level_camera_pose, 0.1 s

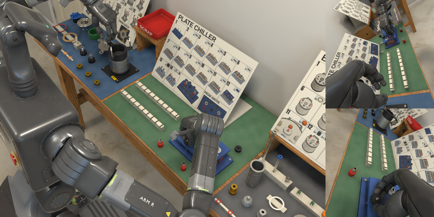R 90 1025 767, -1 100 0, -30 -1 95, 14, tips 10 31 123, 24 61 125, 6 59 124, -10 43 56, -22 41 51. L -216 839 1111, 0 100 0, -87 0 49, 14, tips 15 -32 124, 24 -61 126, 6 -61 125, -10 -40 66, -21 -39 59. Base. Camera 1103, 0 75 67, 100 0 0
R523756442499600500470499595014t500500500i500500500m500500500r500500500l500500500 L446710528500600500413500549014t500500500i500500500m500500500r500500500l500500500 B500500500

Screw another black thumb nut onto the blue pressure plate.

R522756442499600500466499594000t516530487i497483493m499487493 Lm500501500
